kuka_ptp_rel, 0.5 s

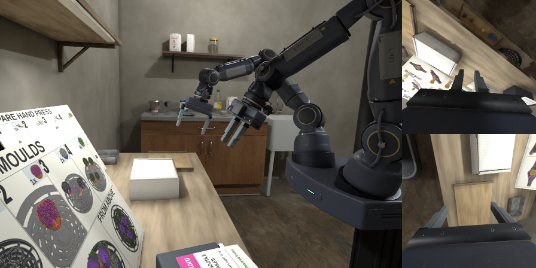R joints 39 30 48 93 -50 57 -71, 540 -285 184, 31 3 -95, 95 8 31, 103. L joints -54 22 -25 115 -40 33 -91, 454 53 195, 49 -3 -87, -44 85 -28, 24. Torso joints 491. Base. Camera 629 807 346, -12 -98 -17, -99 11 3

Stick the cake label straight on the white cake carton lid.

L: PTP_REL {A1 13.00, A2 1.85, A3 2.08, A4 3.56, A5 3.96, A6 -17.29, A7 -4.08}
